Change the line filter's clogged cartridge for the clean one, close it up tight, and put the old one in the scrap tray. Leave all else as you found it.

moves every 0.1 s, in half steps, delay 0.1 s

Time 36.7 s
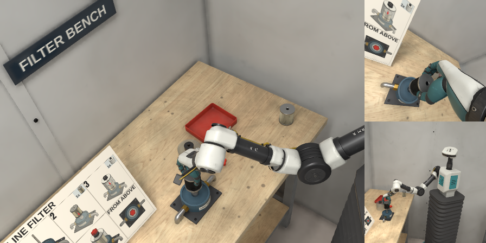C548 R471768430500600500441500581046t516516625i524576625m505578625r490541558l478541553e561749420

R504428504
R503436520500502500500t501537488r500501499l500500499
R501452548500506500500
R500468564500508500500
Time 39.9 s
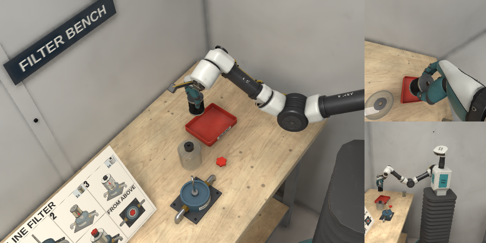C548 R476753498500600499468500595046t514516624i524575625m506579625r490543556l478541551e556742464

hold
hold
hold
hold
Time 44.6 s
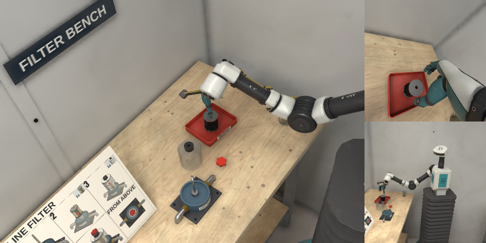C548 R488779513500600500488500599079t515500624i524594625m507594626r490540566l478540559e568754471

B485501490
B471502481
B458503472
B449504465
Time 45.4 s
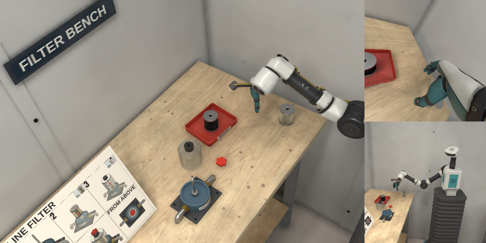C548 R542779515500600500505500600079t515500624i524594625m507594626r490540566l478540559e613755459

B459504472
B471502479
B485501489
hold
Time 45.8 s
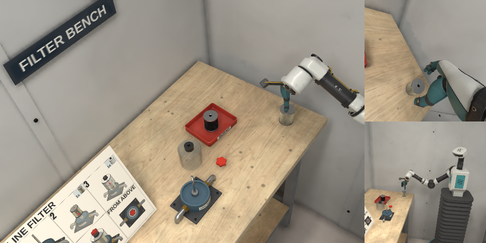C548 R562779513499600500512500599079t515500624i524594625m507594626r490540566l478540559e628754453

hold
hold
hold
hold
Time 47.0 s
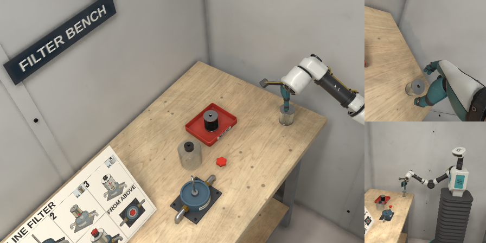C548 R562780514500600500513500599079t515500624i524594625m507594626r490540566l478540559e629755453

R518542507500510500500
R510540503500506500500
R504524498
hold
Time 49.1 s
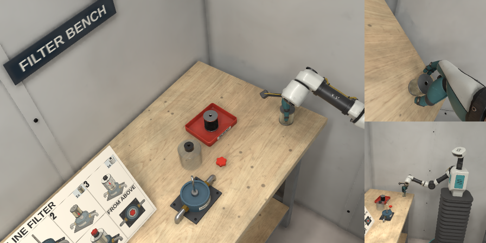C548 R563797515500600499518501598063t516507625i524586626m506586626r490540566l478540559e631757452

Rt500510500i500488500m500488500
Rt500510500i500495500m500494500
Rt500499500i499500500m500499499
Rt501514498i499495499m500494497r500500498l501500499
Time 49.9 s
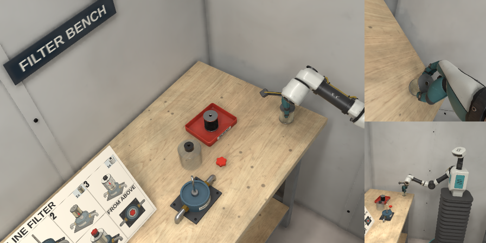C548 R563792515500600499518501598046t515515624i523576625m505578625r490540563l479540557e630756453

R459406481l500500498
R447404479r500500497l501501498
R439408474
R435412474m499480494r500500497l500501498
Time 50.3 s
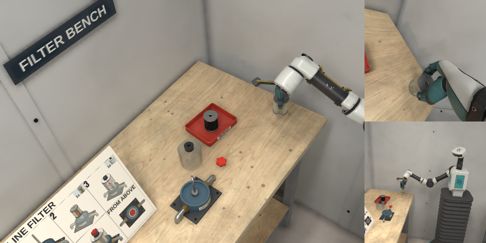C548 R553773511500600500518500598046t515515624i524575625m507577625r490540560l479540554e620745452

R441426476
R457442481
R475464488r499501498l500501498
R490482493
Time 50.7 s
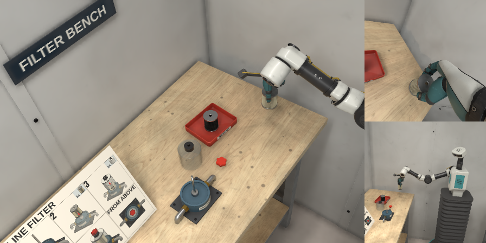C548 R543762508500600499518501598046t515515624i524575625m506577625r490541558l479541552e612733452

hold
Rr500502499
hold
B500500501
B503500508
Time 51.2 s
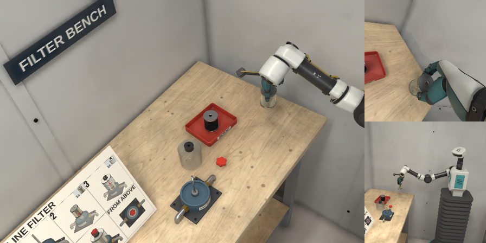C548 R543762508500600499518501598046t515515624i524575625m506577625r490543556l478542551e612732452

B509501521
B515503535
B520504548
B524504558
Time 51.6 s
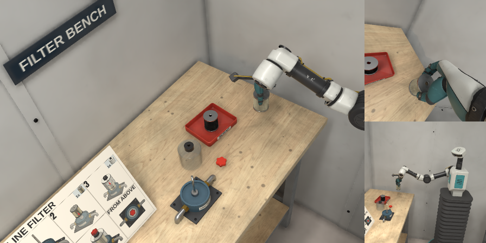C548 R529761501500600500510501599046t515515624i524575625m506577625r490543556l478542551e599732450

B527505566
R500496498 B529506570
B530506571
B528505569
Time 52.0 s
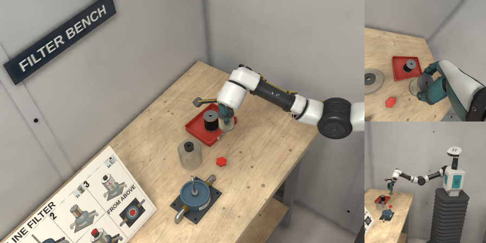C548 R494762477500600499490501599046t515515624i524575625m506577625r490543556l478542551e573732441

B525505563
B522504554
B518503543
B512502529
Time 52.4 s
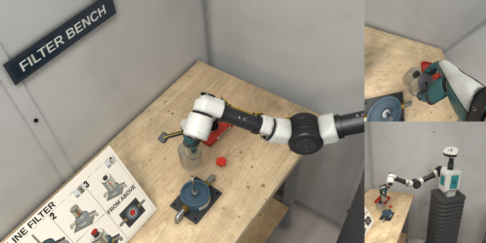C548 R467762450500600500472500596046t515515624i524575625m506577625r490543556l478542551e554733430

B506501514
hold
hold
hold
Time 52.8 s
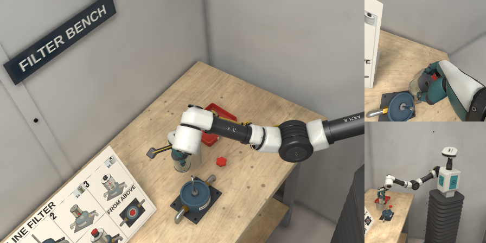C548 R463762444500600500468500595046t515515624i524575625m506577625r490543556l478542551e551733429

hold
hold
R503484490500494500500
R509470483500486500500
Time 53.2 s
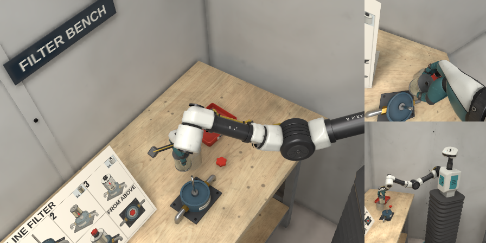C548 R463761444500600500468501595046t515515624i524575625m506577625r490543556l478542551e551733429

R522464463500478500500
R531468446500472500500
R534486438500474500500
R529506446500480500500
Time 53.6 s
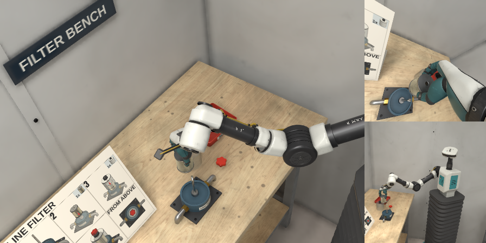C548 R467756437500600499453501588046t515515624i524575625m506577625r490543556l478542551e555741424

R518532463500486500500
R509550483500492500500
R502560494
R502558498
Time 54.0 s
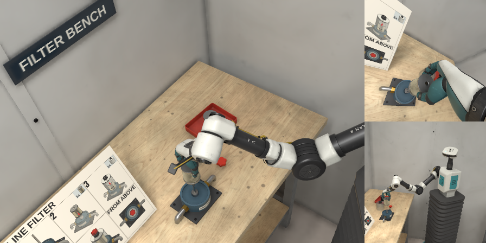C548 R470763431500600499446501584046t515515624i524575625m506577625r490543556l478542551e559748421

R502548498
R502532498
R500516498t502537489
hold
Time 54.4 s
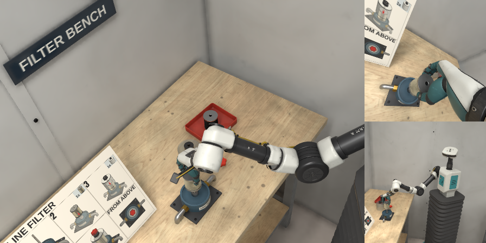C548 R470773431500600499446501584046t515515624i524575625m506577625r490543556l478542551e561751421

hold
hold
R504496496
R506498496
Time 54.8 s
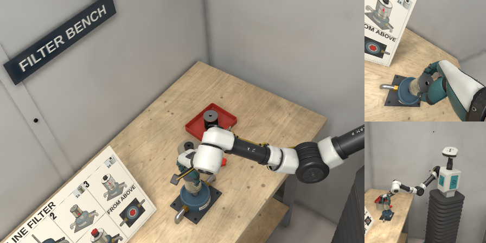C548 R470773431500600499446501584046t514515624i524575625m506577625r490543556l478542551e561751421

R506502496
R504504496
R502506498
R502508498
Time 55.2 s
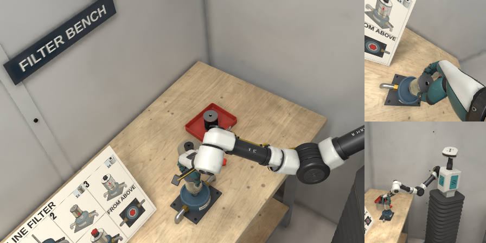C548 R471775430500600499446501584046t514515624i524575625m506577625r490543556l478542551e562752420

R502510498t504536490i498482496m500481495
R502510496
R502510496
R500508498
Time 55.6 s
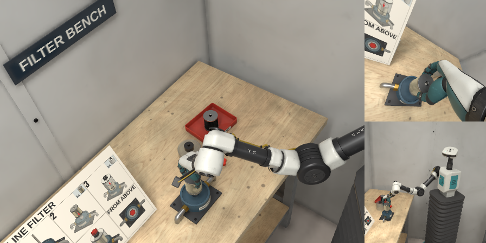C548 R471777431500600499446501584046t514515624i524575625m507578626r490543556l478542551e563753420

R500508498
R500508498t504535491
R502508496
R502508498
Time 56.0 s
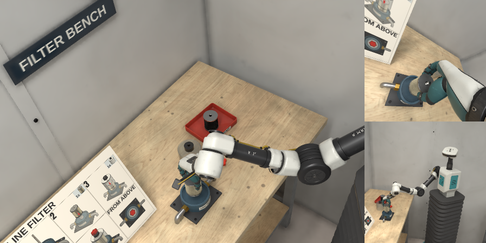C548 R470780431500600499446501584046t514515624i524575625m507578626r490543556l478542551e563753421

R502508498
R502508498
R502508496
R502508496t504534491i498483496m499482495
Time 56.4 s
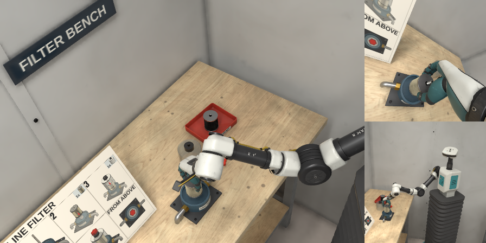C548 R470782431500600499446501584046t514515624i524575625m507577626r490543556l478542551e563754421

R502508496
R502508496
R502508498t504535490
R502508498
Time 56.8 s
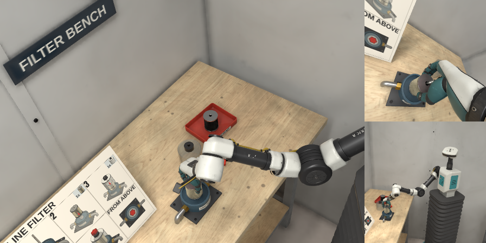C548 R470785430500600499446501584046t514515624i524575625m506577626r490543556l478542551e564754421

R502508496
R502508496
hold
hold
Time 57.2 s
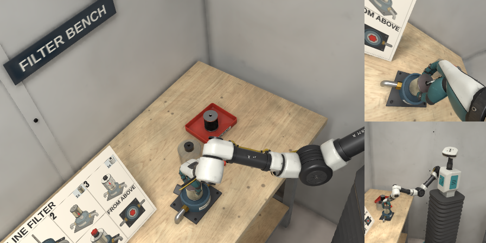C548 R471786430500600500446500584046t515515624i524575625m506577626r490543556l478542551e564755421

Rt503529493i499485497m500485496
R502500496t501511499i499494499m500494499
Rt500499500i500501500m500501500
R502494496t500497500i500503500m500503500
R504474496t500496500i500505500m500505500
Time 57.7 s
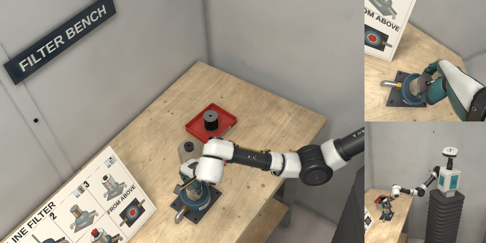C548 R470786430500600499446501584051t514513624i524577626m506579626r490543556l478542551e564754421

R504448496t501486499i500515499m500515499r500498503l500500502
R504424498t501486500i499517500m500516500r500498506l500499503
R504414500t500501500i500501500m500500499r500499504l501497504
R501416510m500492500r500500503l501498505
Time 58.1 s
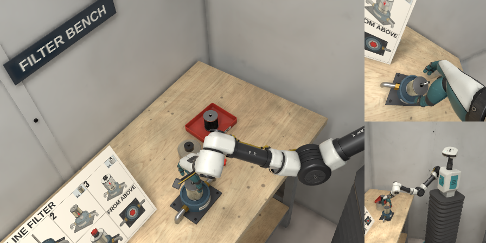C548 R471774430500600499446501584076t515501624i524592626m506593626r490541561l478540554e562752420

R500424526500502500500t500509500i500492500r500500502l500500503
R498444560500510500500l500500503
R500466590500520500500r500500502
R502490604500528498500r500500502l500499502
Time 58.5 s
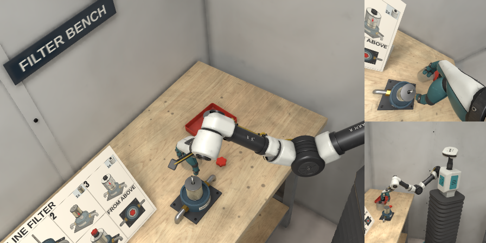C548 R470762442500600499452501588059t515510624i524584626m506584625r490541563l479539558e558746428

R500506598500532500500r500500502
R498518598502534500500r500500502
R494528596502530500500
R495548586500522500500
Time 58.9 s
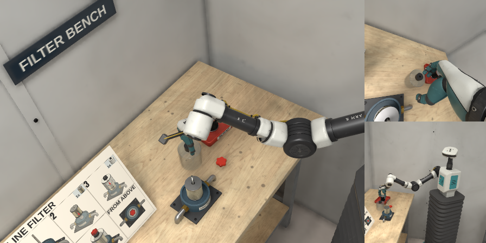C548 R469766463500600500473501596059t515510624i524584626m506584625r490541565l478539559e555740440

R498568568
R501568542500504502500
R501552518r500499501
R502528502
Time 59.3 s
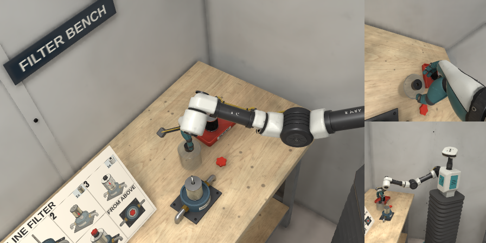C548 R468779473500600499478501597059t515510624i524584626m506584625r490541566l478539559e556739445

R504510496502500500500
R502498496
hold
hold
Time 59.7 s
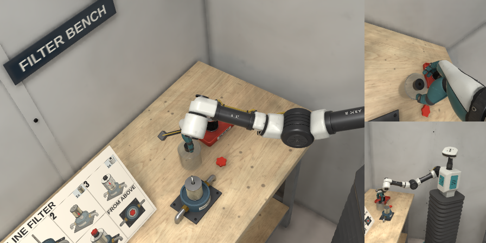C548 R468781473500600499478501597059t515510624i524584626m506584625r490540566l478539559e556739445

R500510498
R498524498
R498528498
R500522498t500506500i500494500m500494500
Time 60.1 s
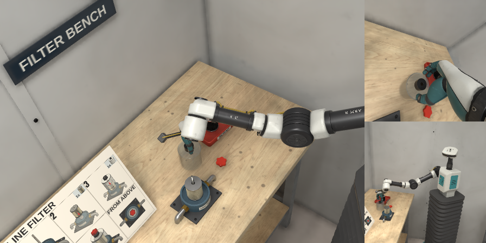C548 R468786473500600499478501597059t515510624i524584626m506584625r490540566l478539559e556739445

R500514498t500512500i500488500m500488500
Ri500488500m500488500
Rt500511500i500487500m500488500
Rt500510500i500488500m500488500
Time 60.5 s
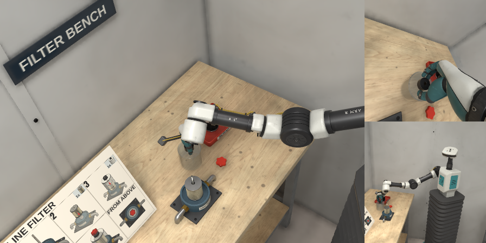C548 R467788473500600499478501597034t515522625i524570626m506571626r490540566l478539559e556738445

Rt500510500i500494500m500498500
Rt500505499i499497499m500496498
Rt502520494i498491497m500490496r500500498l501501498
Rt503531488i498484494m500483493r500500497
R502494498t502525492i498487496m500486495r500500497l501501497
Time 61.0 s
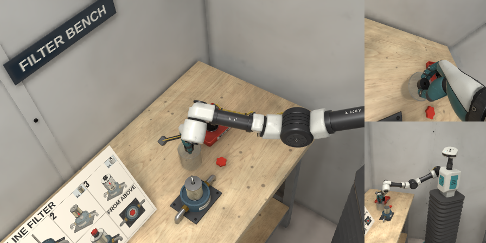C548 R467788473500600499478501597028t515524625i524566626m506568626r490540565l479539558e556738445

R504478498r500500497
R504458498t502524492r500500497l500500498
R504428496r500500497l500500498
R504406494
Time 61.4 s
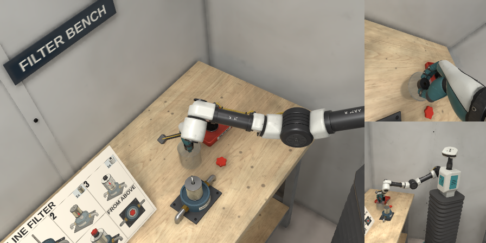C548 R467783473500600500478500597027t515525624i524566625m506568626r490540562l479540555e556738445

R499390488t503528490i498486495m499485494r500500497l500501498
R495390480500498500500t503531488i498484494m499484493l500501498
R488394463500492500500t503535486i498482494m500482492r500501497l500501498
R485404447500488500500l500501498
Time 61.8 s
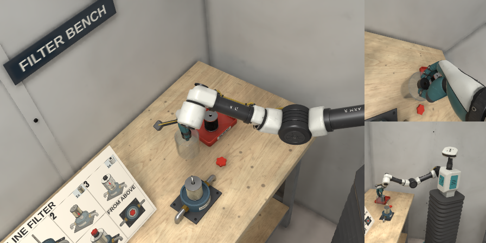C548 R467762471500600499477500597027t515525624i524566625m505568625r490540559l479541553e552732443

R482426431500480500500
R483448419500472500500i496483494r500501499
R491464415500468498500
R501470416500466500500
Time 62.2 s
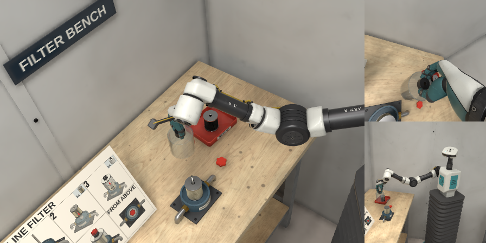C548 R463749457500600499462501592027t515525624i525565625m507568625r490541557l478542551e550729436

R515470415500468500500t504534486r499501499
R529474414500472500500
R535494418500480500500
R534524430
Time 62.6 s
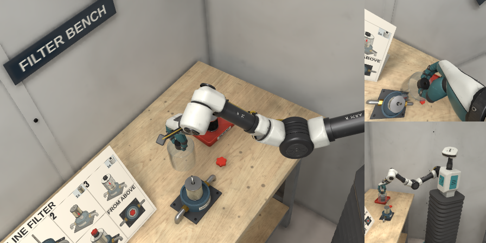C548 R467744440500600499443500582027t515525624i524565625m507568625r490542556l478542551e553737427

R525554451500500500500
R516574471500506500500
R507576486500508500500
R502566492500508500500
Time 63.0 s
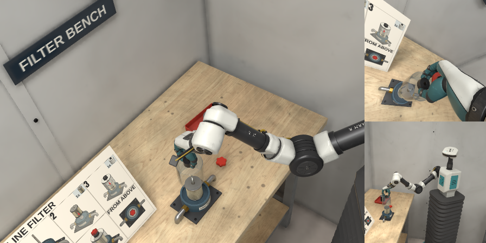C548 R471757431500600499443500582027t515525624i524565625m507568625r490542556l478542551e558746421

R500550496
R502534498
R504516498
hold
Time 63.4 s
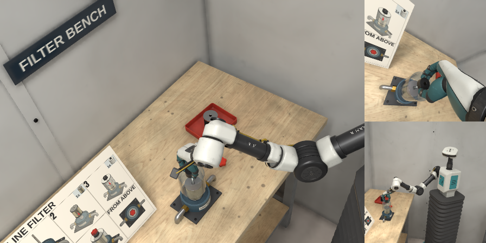C548 R471767431500600499445501584027t515525624i524565625m507568625r490542556l478542551e560750421

R502496498
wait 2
Rt505534486r500501500
R502500496
R502504496
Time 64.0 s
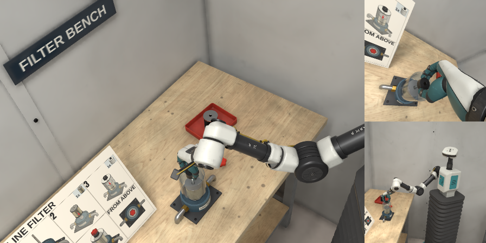C548 R471767431500600499445500584027t516525624i524566625m507568625r490542556l478542551e560750421

R504506496
R504506498
R502508498
R502508498
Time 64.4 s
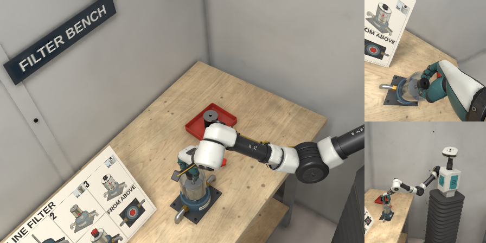C548 R471769431500600499445500584027t516525624i524566625m507568625r490543556l478542551e561751420

R502508496
R502508496
R502508496
R502508498
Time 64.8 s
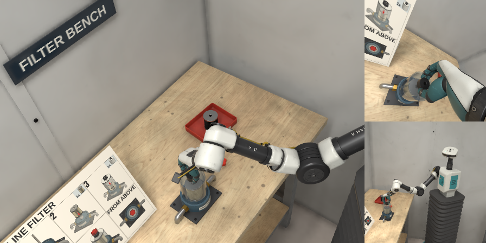C548 R471772431500600499445500584027t516525624i524566625m507568625r490543556l478542551e562752420

R502508498
R502508498
R502508496
R502508496
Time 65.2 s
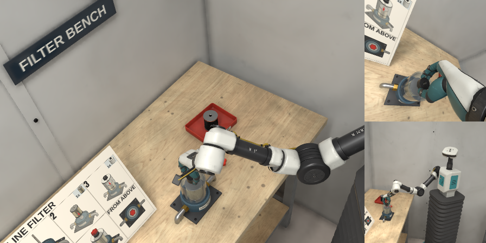C548 R471775431500600499445500584027t516525624i524566625m507568625r490543556l478542551e562752420

R502508498
R502508498
R502508496
R502504496
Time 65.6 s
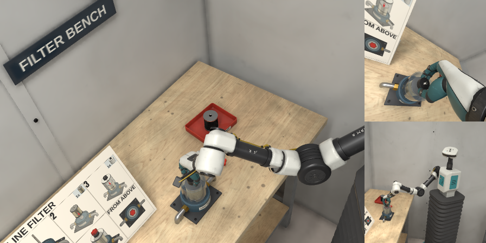C548 R471777431500600500445500584027t516525624i524566625m507568625r490543556l478542551e563753420

hold
hold
R502502498500502498500t502521494i498489497m499489496
Rt500504500i500498500m500498500
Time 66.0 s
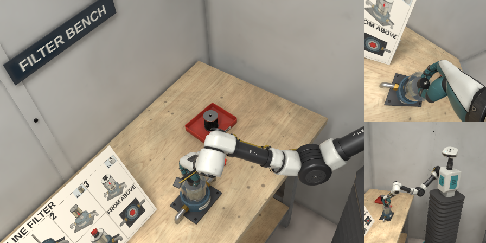C548 R471777431500600500446500584027t516525624i524566625m507568625r490543556l478542551e563753420

R502500498t500498500i500502500m500502500
R504496498t500497500i500504500m501504500
R504476498t500493500i500508500m500508500r500499501l500499501
R504450500t500498500i500504500m500503500r500498503
